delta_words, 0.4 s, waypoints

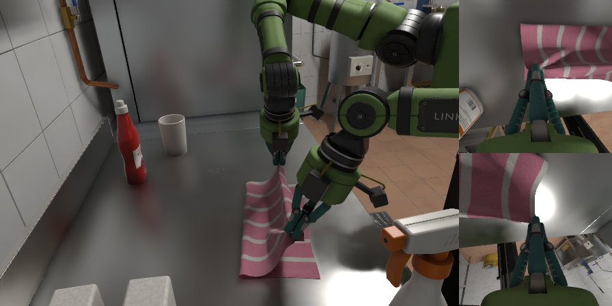R 90 397 713, 4 94 34, -81 -17 56, 5. L 83 389 454, -41 91 4, -36 -20 91, 4. Camera 476, -3 46 89, 100 7 0

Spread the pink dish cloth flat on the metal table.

R right 14 down 24 near 2 tipaway 0 open 2 L right 16 down 26 near 2 tipaway 0 close 4
